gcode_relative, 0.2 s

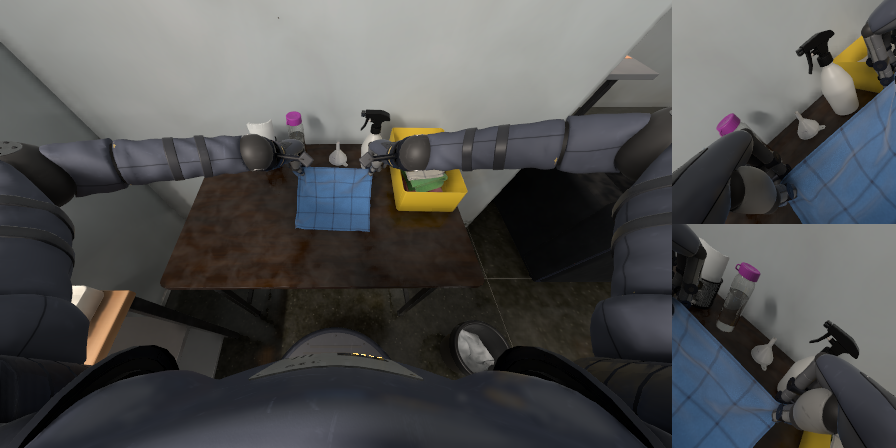R 616 -102 823, 16 13 -98, 95 24 19, 0, tips 14 42 126, 22 50 125, 4 49 126, -13 47 121, -27 49 109. L 616 101 824, 17 -14 -98, -95 24 -19, 0, tips 15 -40 125, 22 -52 126, 4 -49 125, -13 -47 122, -28 -49 110. Base. Head 0 57. Camera 120 0 1300, 54 0 -84, 0 -100 0

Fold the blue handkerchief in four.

T1 G91 G1 X14.1 Y0.2 Z-12.8 A0.0 B-0.2 C0.0 S0.0
T2 G91 G1 X14.2 Y0.6 Z-13.9
